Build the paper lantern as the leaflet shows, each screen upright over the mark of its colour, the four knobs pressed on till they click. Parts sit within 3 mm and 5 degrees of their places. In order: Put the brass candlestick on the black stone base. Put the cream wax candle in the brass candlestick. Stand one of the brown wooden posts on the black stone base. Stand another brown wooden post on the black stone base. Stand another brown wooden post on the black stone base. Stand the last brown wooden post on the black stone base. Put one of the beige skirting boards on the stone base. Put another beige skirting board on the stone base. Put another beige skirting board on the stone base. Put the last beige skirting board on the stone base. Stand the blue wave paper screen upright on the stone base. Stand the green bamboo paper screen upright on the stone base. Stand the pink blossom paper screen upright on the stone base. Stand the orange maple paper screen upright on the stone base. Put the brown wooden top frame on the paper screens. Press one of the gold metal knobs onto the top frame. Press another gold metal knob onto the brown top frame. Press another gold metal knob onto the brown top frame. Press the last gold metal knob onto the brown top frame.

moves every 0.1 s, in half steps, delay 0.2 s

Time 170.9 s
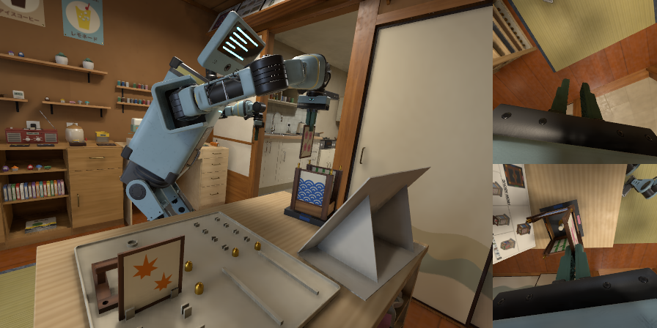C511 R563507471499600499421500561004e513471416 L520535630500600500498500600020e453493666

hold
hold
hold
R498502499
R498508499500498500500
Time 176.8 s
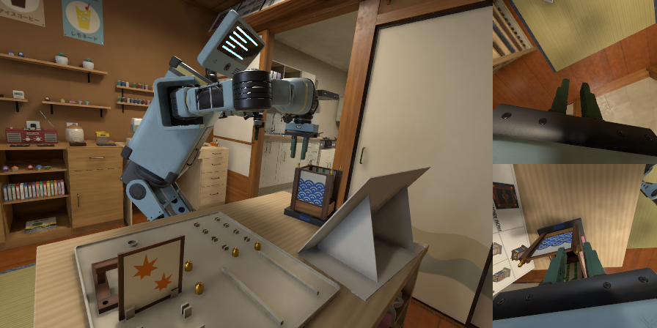C511 R550533453501600500423501564030e502484398 L520535630500600500498500600020e453493666

R429508405500504500500
R429510405500504500500
R430510408499504502500
R430508408499504502500
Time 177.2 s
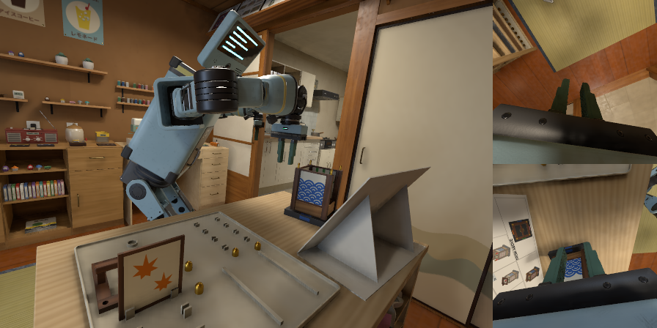C511 R535535433501600500425501566030e481488383 L520535630500600500498500600020e453493666

R431508406
R429508405499504502500
R429508405499504502500e388518492
R431508406500504500500e391524502
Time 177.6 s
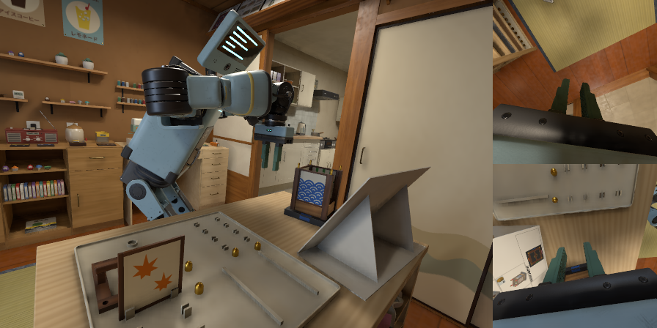C511 R519537412501600500427501568030e456492375 L520535630500600500498500600020e453493666

R432508407500504500500e397524507
R431508406500504500500e402518515
R431508406499504502500e413516520
R431510406499504502500e421516522
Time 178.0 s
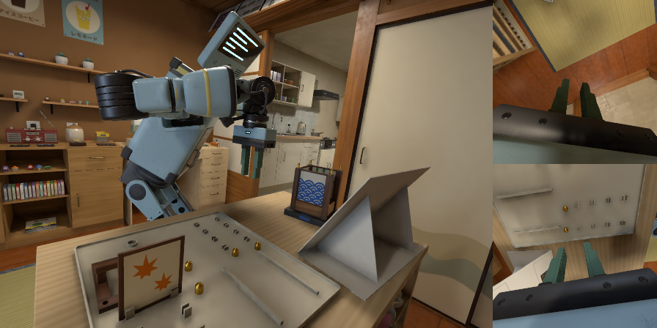C511 R503539392501600500429500570030e432497375 L520534630500600500498500600020e453493666

R431508406500504500500
R430508408500504500500e436486524
R431510406499504502500e447482522 Le500500500
R432510404497504501500e457494521
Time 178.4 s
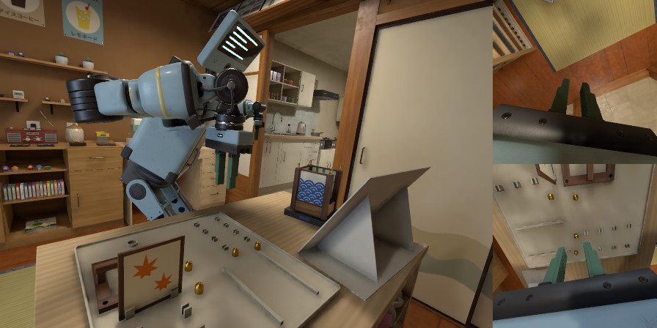C511 R488541372501600501431500572030e414500380 L520535630500600500498500600020e453493666

R431508406497504501500e465502519
R431508406498504499500e476500513
R437520412500504500500e486500508
R445532424e492504505
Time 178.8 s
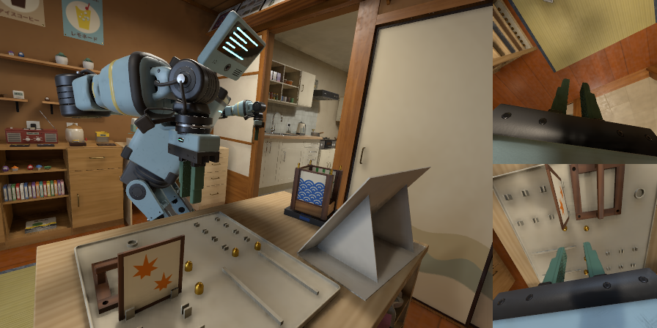C511 R472543351500600500433500574030e405498384 L520535630500600500498500600020e453493666

R465542453499502502500
R489542484
R501528498
R502510501
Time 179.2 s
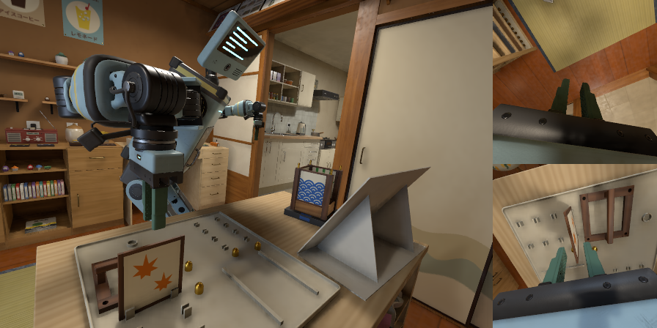C511 R462550338500600501434499575030e402498386 L520535630500600500498500600020e453493666

hold
hold
R500524500
R500546500500502500500
R501550498e502516501 Le500498500
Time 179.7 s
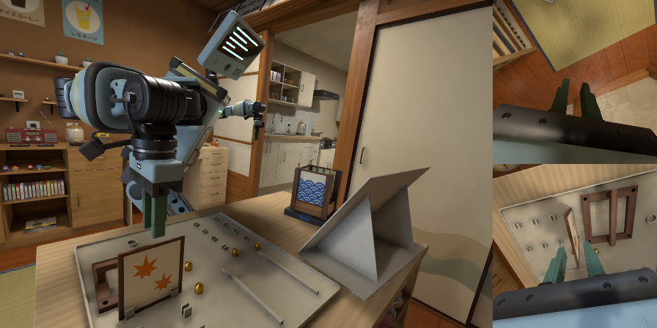C511 R462553338500600500434500576030e402499386 L520535630500600500498500600020e453493666

R501544498e503516499
R500526500
hold
hold
